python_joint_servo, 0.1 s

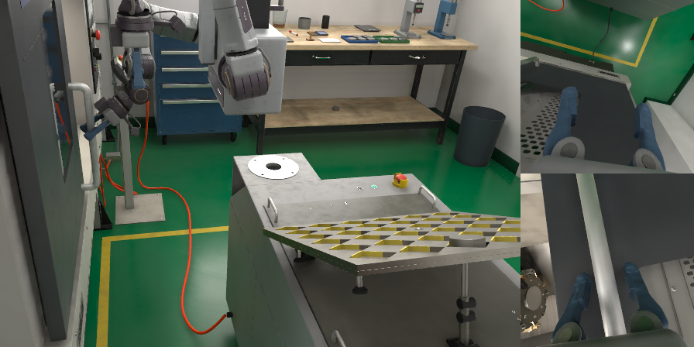R joints 107 0 61 109 60 47 2, 438 10 1165, 80 19 -57, -25 97 -2, 41. L joints 168 -7 -55 96 -65 -74 9, 297 368 1435, 0 0 -100, 0 100 0, 72. Torso joints 705. Base. Camera 307 1334 1738, -24 -85 -47, -97 24 6
right.servo_j([1.872, 0.007, 1.062, 1.897, 1.052, 0.827, 0.039])
right.gripper.move(0.041)
left.servo_j([2.927, -0.130, -0.965, 1.675, -1.127, -1.293, 0.163])
left.gripper.move(0.072)
torso.move(0.705)
base.move(0.000, 0.000, 0.000)

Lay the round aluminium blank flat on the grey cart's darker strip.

right.servo_j([1.878, 0.007, 1.071, 1.917, 1.079, 0.828, 0.067])
